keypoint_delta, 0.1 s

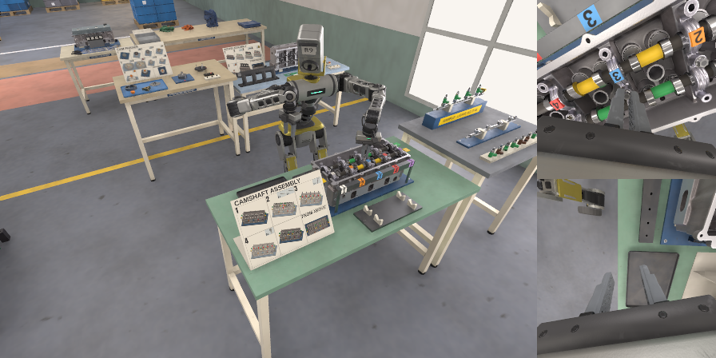R 87 778 1355, 0 100 0, 67 0 -74, 40. L 459 852 1251, 0 100 0, -98 0 21, 9. Base. Camera 1042, -2 62 78, 100 3 0

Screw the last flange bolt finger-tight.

R500500500 L501501500486500502514500497 B500500500
